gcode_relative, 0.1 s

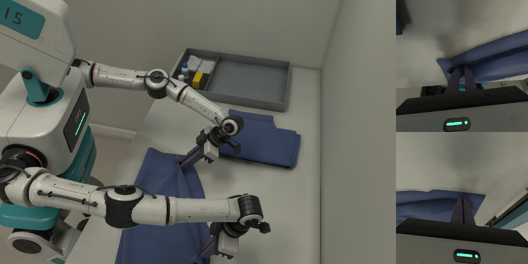R 547 -273 37, -39 3 -92, -7 -100 0, 4. L 454 75 30, -65 -2 -76, 3 -100 1, 14. Base. Camera 541 -781 1009, -3 72 -69, 100 5 1

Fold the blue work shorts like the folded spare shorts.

T1 G91 G1 X0.0 Y0.0 Z0.0 A0.0 B0.0 C0.0 S15.5
T2 G91 G1 X0.0 Y0.0 Z0.0 A0.0 B0.0 C0.0 S20.3
